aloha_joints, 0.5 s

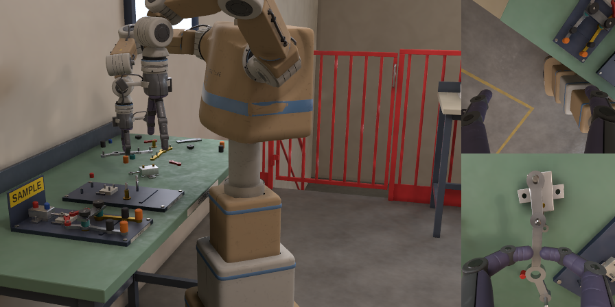R joints 95 47 -113 121 -72 -7 74, 314 -303 940, 0 -1 -100, 4 100 -1, 7, tips 0 -14 129, 0 10 130. L joints 142 42 -127 117 -75 33 -112, 338 314 1152, 0 0 -100, 0 -100 0, 126, tips 0 75 146, 0 -74 147. Torso joints 590. Base. Camera 609 1573 1472, -32 -91 -27, -94 34 0
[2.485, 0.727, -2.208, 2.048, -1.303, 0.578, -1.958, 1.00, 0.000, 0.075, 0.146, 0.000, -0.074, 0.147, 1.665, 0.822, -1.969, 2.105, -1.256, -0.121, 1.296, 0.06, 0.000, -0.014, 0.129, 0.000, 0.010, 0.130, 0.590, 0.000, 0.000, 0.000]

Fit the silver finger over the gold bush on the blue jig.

[2.479, 0.732, -2.213, 2.056, -1.293, 0.568, -1.951, 1.00, 0.000, 0.075, 0.146, 0.000, -0.074, 0.147, 1.628, 0.325, -1.916, 1.943, -1.243, -0.078, 2.003, 0.00, 0.000, -0.010, 0.127, 0.000, 0.003, 0.127, 0.594, 0.000, 0.000, 0.000]
